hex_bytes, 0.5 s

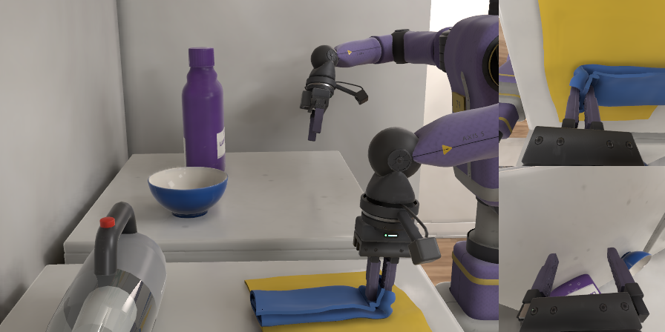R 144 285 1298, -17 88 -45, 4 -45 -89, 68. L 158 353 668, -7 100 -1, -100 -7 -6, 7. Camera 381, 0 27 96, 100 2 0

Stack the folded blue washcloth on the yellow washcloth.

80080080080080080000A7F77617D27EE8027F8636
